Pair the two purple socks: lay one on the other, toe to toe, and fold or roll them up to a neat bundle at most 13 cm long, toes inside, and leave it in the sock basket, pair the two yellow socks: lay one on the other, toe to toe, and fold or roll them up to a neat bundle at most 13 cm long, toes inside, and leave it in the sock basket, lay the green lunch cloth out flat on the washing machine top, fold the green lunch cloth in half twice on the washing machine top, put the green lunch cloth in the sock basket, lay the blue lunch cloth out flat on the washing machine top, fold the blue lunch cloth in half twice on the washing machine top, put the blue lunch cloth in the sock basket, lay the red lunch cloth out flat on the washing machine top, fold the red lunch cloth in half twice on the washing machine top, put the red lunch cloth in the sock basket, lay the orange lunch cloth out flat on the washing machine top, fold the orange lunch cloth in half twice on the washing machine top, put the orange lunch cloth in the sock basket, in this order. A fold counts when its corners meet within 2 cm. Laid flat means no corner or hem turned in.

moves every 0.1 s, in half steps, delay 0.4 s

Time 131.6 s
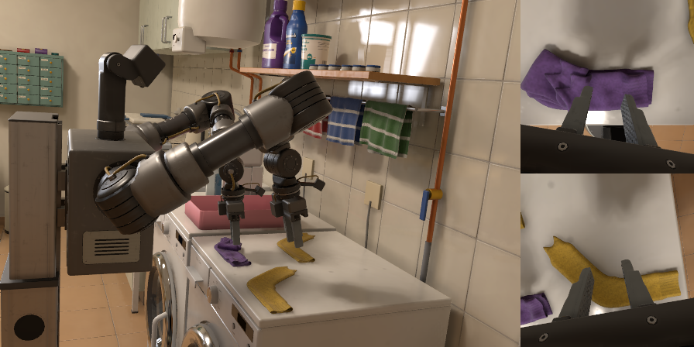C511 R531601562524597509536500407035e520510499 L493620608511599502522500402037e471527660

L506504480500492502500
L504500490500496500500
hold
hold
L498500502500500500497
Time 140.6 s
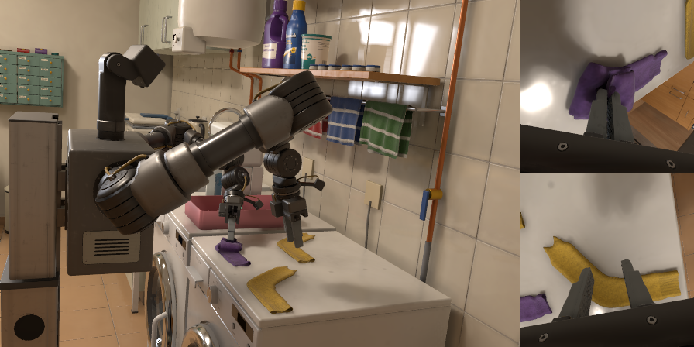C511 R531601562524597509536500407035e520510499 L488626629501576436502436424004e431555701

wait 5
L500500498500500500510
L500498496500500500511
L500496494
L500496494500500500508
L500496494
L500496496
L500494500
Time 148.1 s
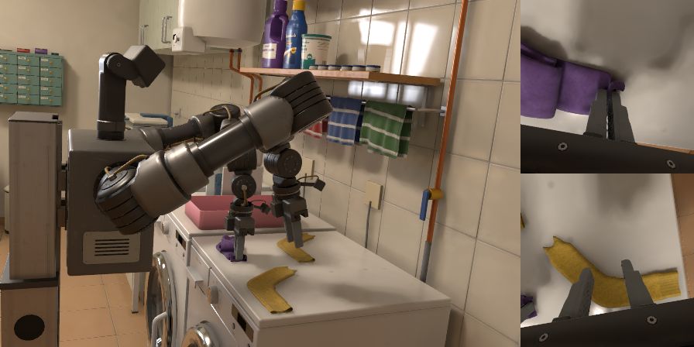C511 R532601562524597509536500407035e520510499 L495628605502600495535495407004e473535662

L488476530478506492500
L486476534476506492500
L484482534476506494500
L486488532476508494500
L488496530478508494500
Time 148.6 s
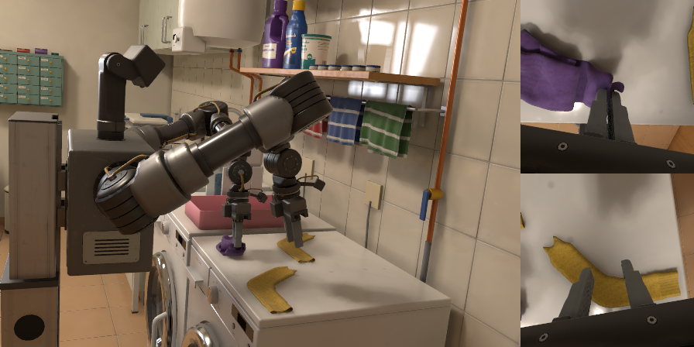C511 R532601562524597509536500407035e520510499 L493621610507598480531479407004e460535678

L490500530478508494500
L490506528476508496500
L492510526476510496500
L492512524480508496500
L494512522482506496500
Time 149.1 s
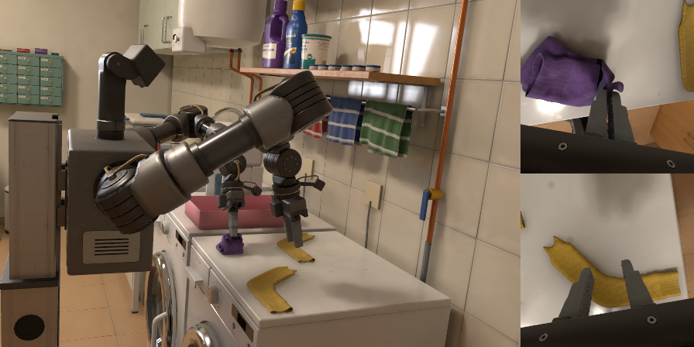C511 R531601562524597509536500407035e520510499 L490617617510592462524461411004e445541691

L494514518484506496500
L496516516488506496500
L496516514490504498500
L496516514490504500500
L498514510
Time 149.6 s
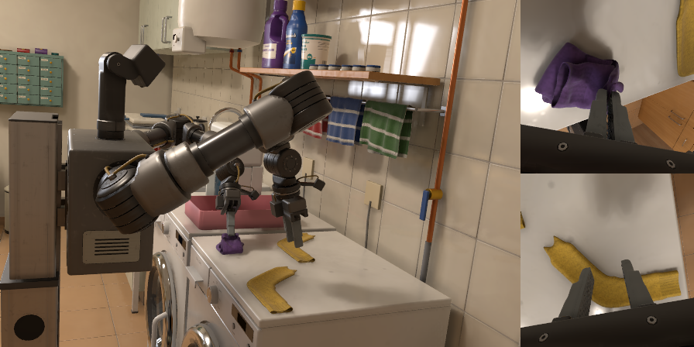C511 R531601562524597509536500407035e520510499 L488620624510583445516444419004e432550700

L500510506496502498500
hold
hold
hold
L500500498500500500505
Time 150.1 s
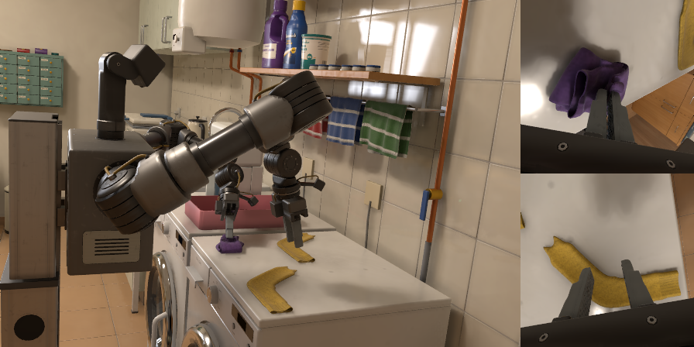C511 R531601562524597509536500407035e520510499 L487624628509577437512436424004e427556702

L500498496500500500511
L500496494
L500494494500500500511
L500496494
L500496496
L500494500
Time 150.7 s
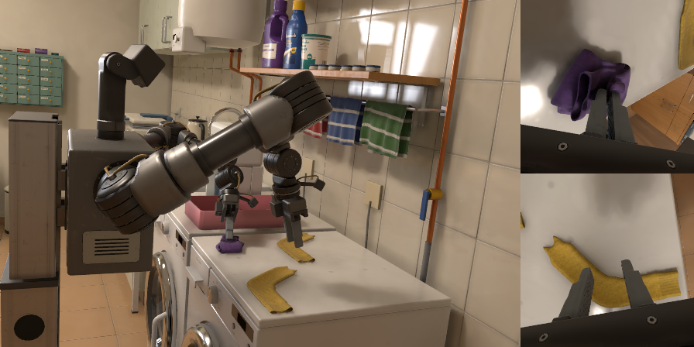C511 R531601562524597509536500407035e520510499 L487624627509577436511436424015e427556702

L500494504
L498494510
L498494514500500500503
L498492516
L498492516500500500504
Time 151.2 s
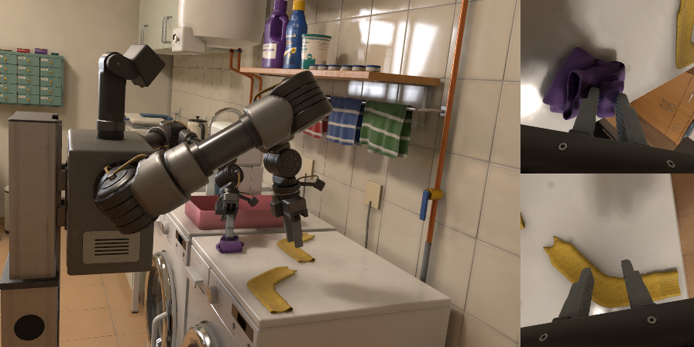C511 R531601562524597509536500407035e520510499 L487623626509577436511436424022e427556702

L496492516
L496490514500500500505
L498484512502504500500
L498480510506506498505e500476498
L500476510510510496500
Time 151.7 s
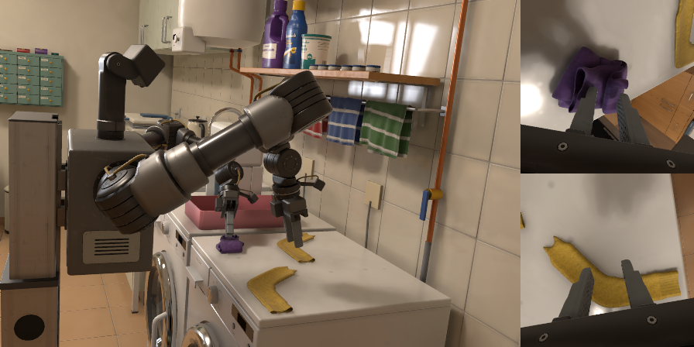C511 R531601562524597509536500407035e520510499 L487621630509577436511436424026e425555703

L498474510512512496504
L498476508510512496500
L498482506508510496500
hold
hold
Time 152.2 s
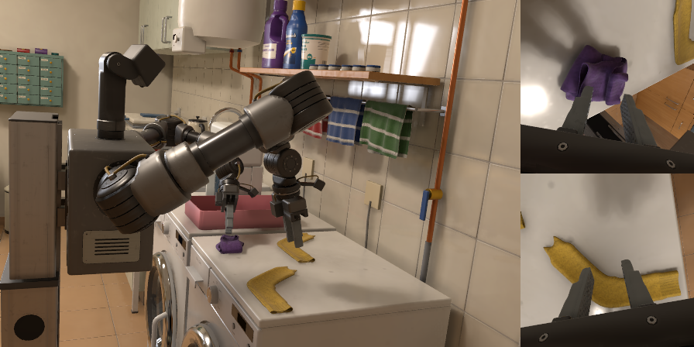C511 R531601562524597509536500407035e520510499 L486616633508579440506439421040e424550702

L500500500
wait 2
L502500494504498502492
L502500488508498502484
L504500478516496502500
L506502470522494504483
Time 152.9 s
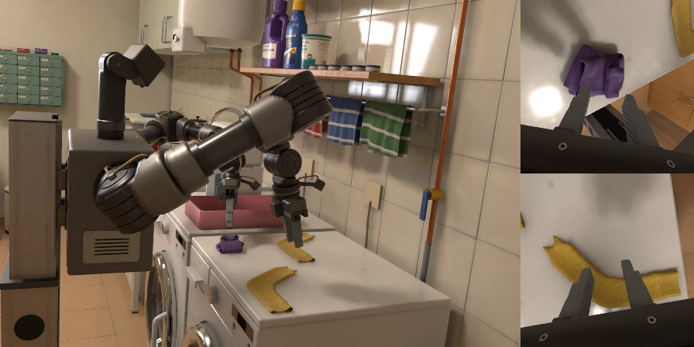C511 R531601562524597509536500407035e520510499 L486613634506582443500443418040e425547702

L508502462526494506500
L508502458530494506493
L508502460532492506500
L508502462532492506492
L506500466528494506500e571452435
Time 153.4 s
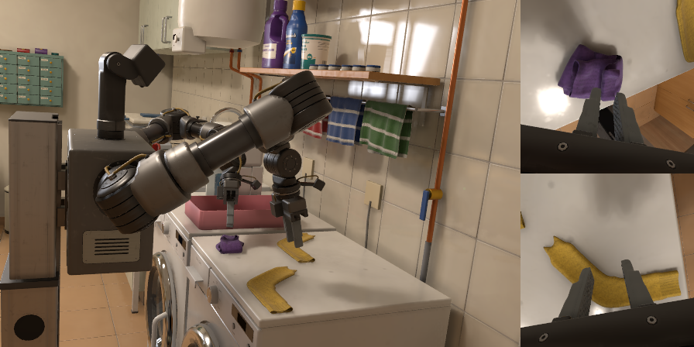C511 R531601562524597509536500407035e520510499 L487614630506588453505453412016e434542697

L504500472526496506500
L502508480524496504500
L502516484522498504500
L502526488520498504500
L502532490518498504500
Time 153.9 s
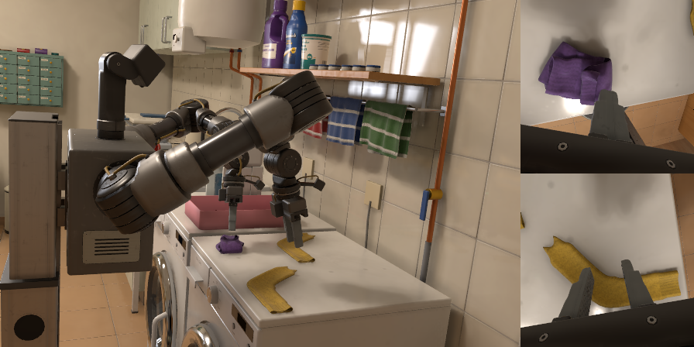C511 R531601562524597509536500407035e520510499 L489614620503598478512478403000e453531683

L500530492516498502500
L500524496512500500500
L498516504506500500500
L496510512
L496506520
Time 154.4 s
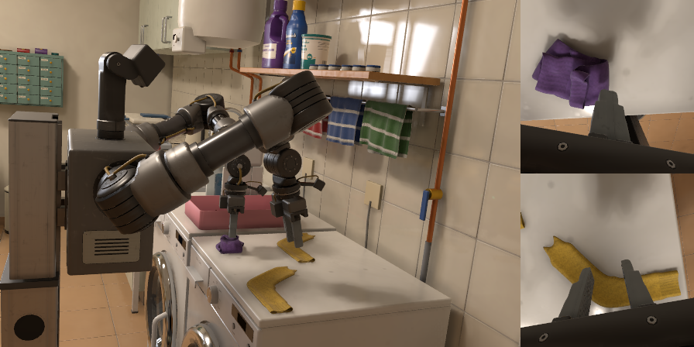C511 R531601562524597509536500407035e520510499 L489619617500600495514495401000e463530672

L494504526
L492504530
L492502532
L492502532
L494500532
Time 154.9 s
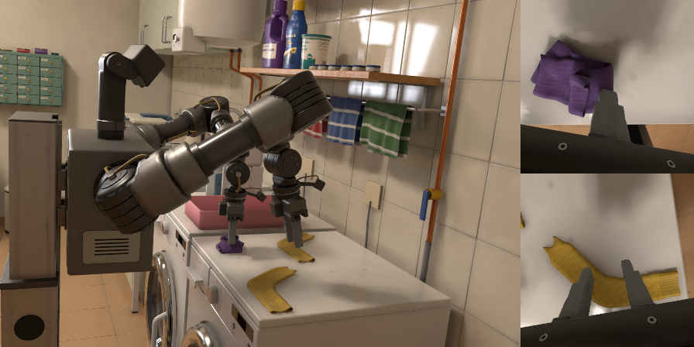C511 R531601562524597509536500407035e520510499 L489623619500600500515500401000e465532671

L494500534
L494500536
L494500536e472496524
L494498534
L496498528
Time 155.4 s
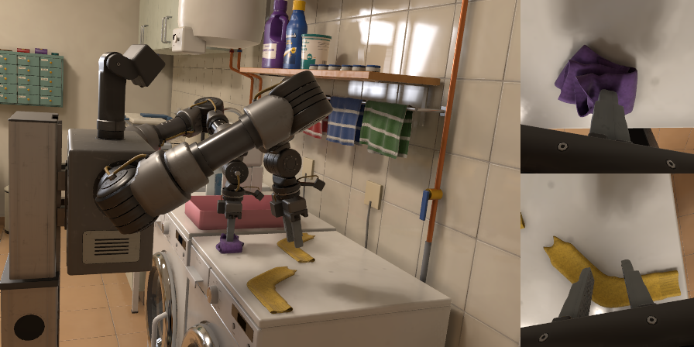C511 R531601562524597509536500407035e520510499 L487624627500600500515500401000e459533678

L496498522500500500510
L498494518498506500509
L500486514496512498513
L502476510492518498500
L502466506488524496513
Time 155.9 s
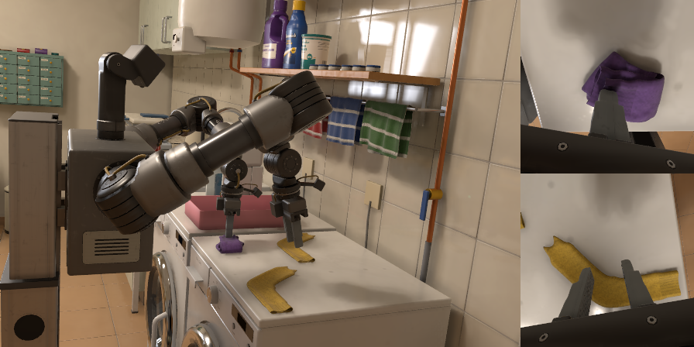C511 R531601562524597509536500407035e520510499 L486623635500600500514500401000e453533683

L502462506486528496500
L502464504488528496508
L502470502490522498500
L500478500492516498500
hold
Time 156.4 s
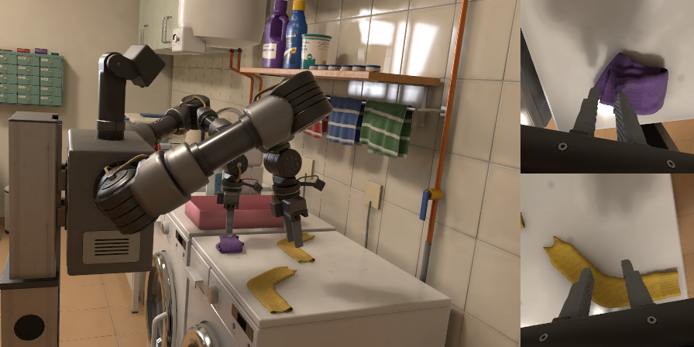C511 R531601562524597509536500407035e520510499 L486618638502600493500493400022e445531688

L500496500498504500500
L500500500
hold
hold
L500500500500502500506
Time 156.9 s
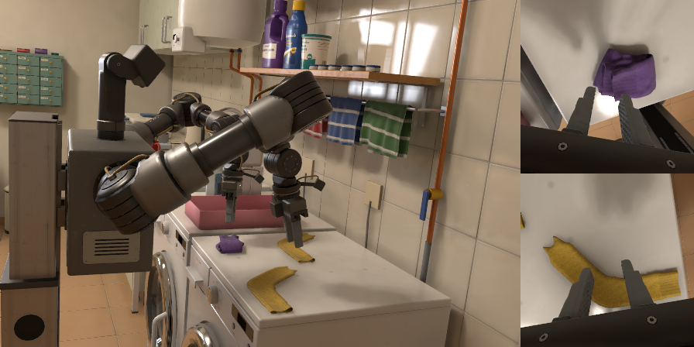C511 R531601562524597509536500407035e520510499 L486613639502599486485486402030e441530690

L500500498500504498512
L500500496500508498500
L500502496500512498506
L502502494498516496500
L502502492498518496507
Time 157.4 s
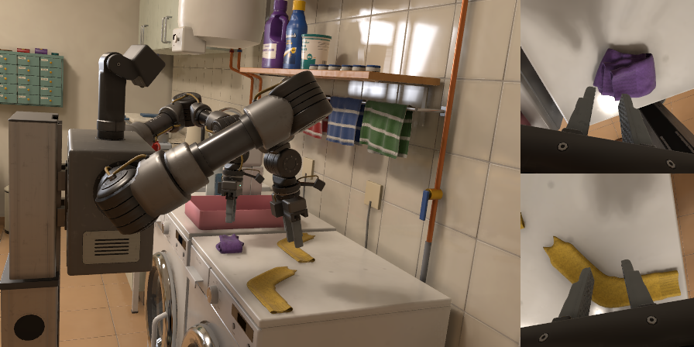C511 R531601562524597509536500407035e520510499 L486613639501599486484486402042e441530690

L500502492498522496500
L500502490498524494506
L502502490498528492500e498498500
L502502490498530492506e498498500
L500504488496532494500
